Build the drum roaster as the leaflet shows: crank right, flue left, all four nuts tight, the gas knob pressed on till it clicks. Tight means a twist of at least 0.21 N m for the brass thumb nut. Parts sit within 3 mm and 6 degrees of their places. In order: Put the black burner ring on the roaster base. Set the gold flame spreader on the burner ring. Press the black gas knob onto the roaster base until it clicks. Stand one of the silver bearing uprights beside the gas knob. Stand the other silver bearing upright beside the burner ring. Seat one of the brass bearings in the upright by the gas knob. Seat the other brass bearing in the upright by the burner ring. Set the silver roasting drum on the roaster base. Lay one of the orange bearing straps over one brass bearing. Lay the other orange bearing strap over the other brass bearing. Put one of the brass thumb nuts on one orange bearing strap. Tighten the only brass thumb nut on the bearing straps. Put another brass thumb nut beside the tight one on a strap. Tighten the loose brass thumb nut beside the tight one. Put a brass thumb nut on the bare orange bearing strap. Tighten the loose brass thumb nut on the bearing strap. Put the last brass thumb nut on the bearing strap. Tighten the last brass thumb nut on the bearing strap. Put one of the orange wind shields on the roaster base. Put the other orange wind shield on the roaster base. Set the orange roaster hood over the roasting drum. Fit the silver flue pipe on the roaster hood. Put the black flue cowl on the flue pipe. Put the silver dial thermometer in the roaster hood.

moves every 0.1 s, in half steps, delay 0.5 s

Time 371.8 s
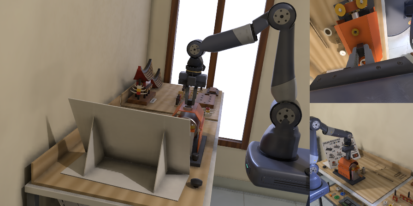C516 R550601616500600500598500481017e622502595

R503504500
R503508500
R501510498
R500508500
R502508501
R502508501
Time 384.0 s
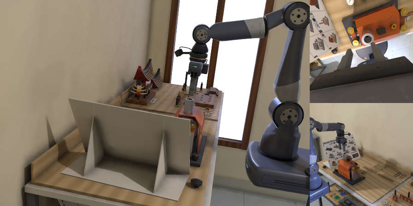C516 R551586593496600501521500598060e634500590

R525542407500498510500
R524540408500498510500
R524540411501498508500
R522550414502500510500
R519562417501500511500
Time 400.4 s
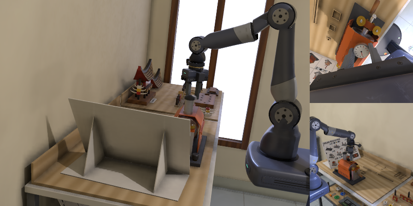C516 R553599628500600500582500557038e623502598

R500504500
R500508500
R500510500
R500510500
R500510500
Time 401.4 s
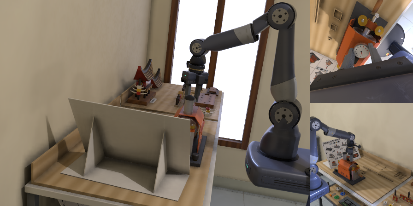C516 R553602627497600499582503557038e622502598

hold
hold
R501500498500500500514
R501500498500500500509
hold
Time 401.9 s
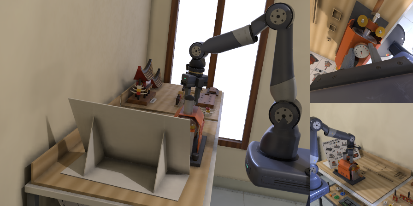C516 R553605627497600498582503557038e621503598

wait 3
R500472503500500500532
R502444501
R513422497
R528414495
R555420491
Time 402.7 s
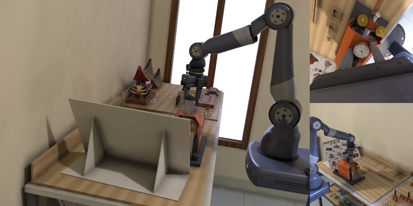C516 R553605627497600498582503557047e621503598

R578434487
R591446485
R593452481
R581462484
R561472489
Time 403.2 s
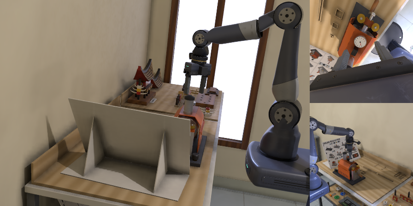C516 R557587626497600499582504557079e634500593

R534486494
R511496499
hold
hold
hold
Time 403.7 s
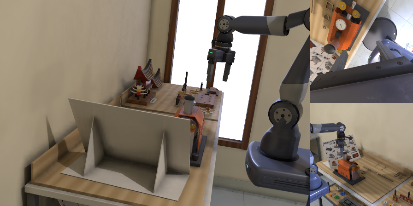C516 R580574622496600499582504557079e655502581

hold
hold
hold
hold
hold
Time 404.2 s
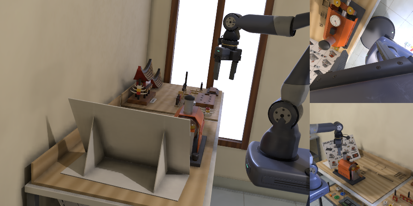C516 R582573621497600499582503557079e656502581

hold
hold
hold
hold
hold
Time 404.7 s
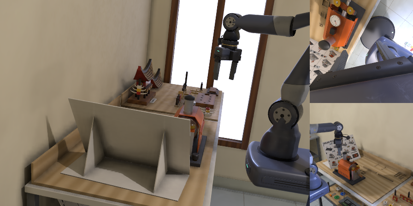C516 R582573621497600499582503557079e656502581

hold
hold
hold
hold
hold
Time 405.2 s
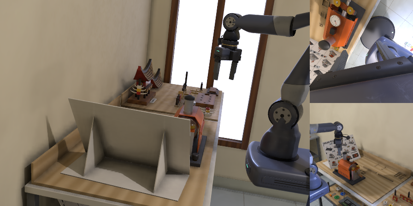C516 R582573621497600499582503557079e656502581

done
